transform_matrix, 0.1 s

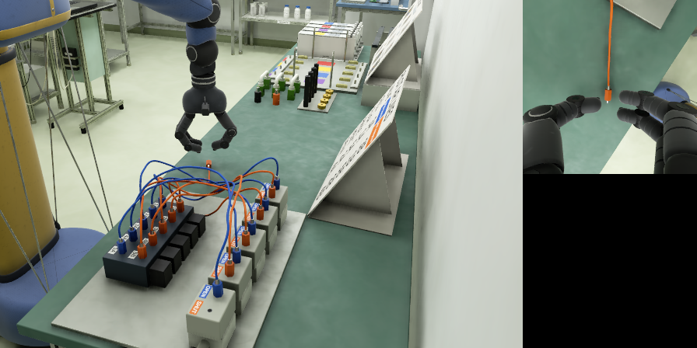R 753 -175 57, 0 1 -100, -94 -33 0, 24, tips 0 -24 159, 15 23 160, -15 22 160. Camera 1176 -1233 622, -22 84 -49, 97 26 2
matrix: 0.330 -0.944 0.002 0.753 -0.944 -0.330 0.006 -0.175 -0.005 -0.004 -1.000 0.057; gripper: 0.024; thumb: 0.000 -0.024 0.159; index: 0.015 0.023 0.160; middle: -0.015 0.022 0.160

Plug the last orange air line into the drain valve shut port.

matrix: 0.343 -0.939 0.026 0.755 -0.939 -0.342 0.015 -0.176 -0.005 -0.029 -1.000 0.042; gripper: 0.022; thumb: 0.000 -0.022 0.157; index: 0.015 0.021 0.159; middle: -0.015 0.020 0.159
